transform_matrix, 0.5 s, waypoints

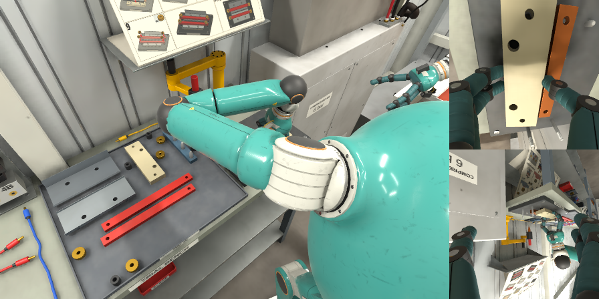R 398 -284 151, 26 79 -56, -95 31 0, 126, tips 0 -75 146, 12 74 147, -12 74 147. L 391 116 52, 18 7 -98, 91 37 20, 47, tips 0 32 145, 12 -32 146, -12 -32 146. Base. Camera -146 431 683, 64 -20 -74, -29 -96 0
right matrix: -0.174 -0.950 0.259 0.398 -0.528 0.312 0.790 -0.284 -0.831 0.000 -0.556 0.151; gripper: 0.126; thumb: 0.000 -0.075 0.146; index: 0.012 0.074 0.147; middle: -0.012 0.074 0.147
left matrix: -0.380 0.907 0.183 0.391 0.925 0.373 0.072 0.116 -0.003 0.197 -0.980 0.052; gripper: 0.047; thumb: 0.000 0.032 0.145; index: 0.012 -0.032 0.146; middle: -0.012 -0.032 0.146
base: 0.000 0.000 0.000

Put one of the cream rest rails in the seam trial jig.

right matrix: -0.175 -0.950 0.257 0.398 -0.528 0.311 0.790 -0.284 -0.831 0.003 -0.556 0.151
left matrix: -0.381 0.906 0.184 0.391 0.925 0.374 0.073 0.117 -0.003 0.198 -0.980 0.046; gripper: 0.032; thumb: 0.000 0.016 0.141; index: 0.012 -0.018 0.143; middle: -0.012 -0.018 0.143
